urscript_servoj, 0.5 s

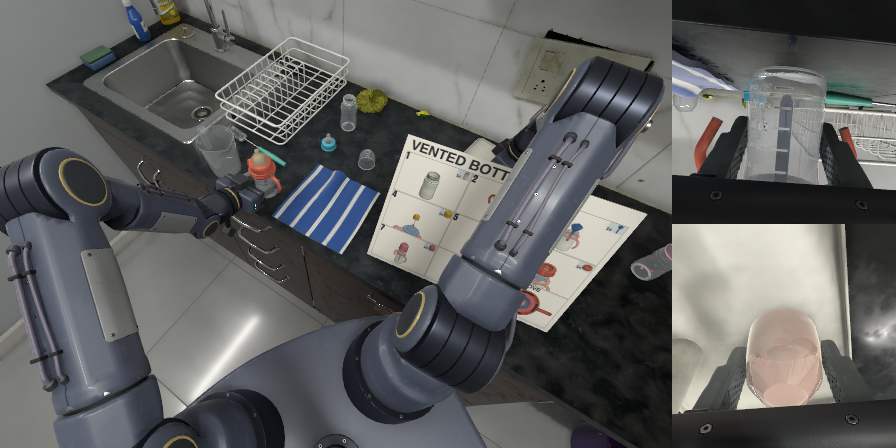R joints 48 40 -14 75 17 46 -83, 390 -627 34, 24 6 -97, -24 97 0, 60. L joints -10 67 -5 92 -56 -42 11, 603 -66 50, 54 -76 -37, 82 58 0, 56. Torso joints 577. Base. Head -23 59. Camera 36 -29 715, 47 -20 -86, -39 -92 0
servoj([0.8366, 0.6990, -0.2509, 1.3019, 0.2943, 0.8002, -1.4554]) # right
rq_move(115) # right
servoj([-0.1764, 1.1720, -0.0933, 1.6031, -0.9801, -0.7272, 0.1947]) # left
rq_move(125) # left
set_torso([0.577])
set_base([0.000, 0.000, 0.0000])
set_head([-0.3984, 1.0291])

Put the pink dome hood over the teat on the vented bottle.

servoj([0.7629, 0.5847, -0.2819, 1.2814, 0.2413, 0.9293, -1.3672]) # right
rq_move(120) # right
servoj([-0.1759, 1.1716, -0.0934, 1.6035, -0.9805, -0.7281, 0.1947]) # left
rq_move(148) # left
set_base([0.000, 0.000, 0.0003])
set_head([-0.3958, 1.0277])
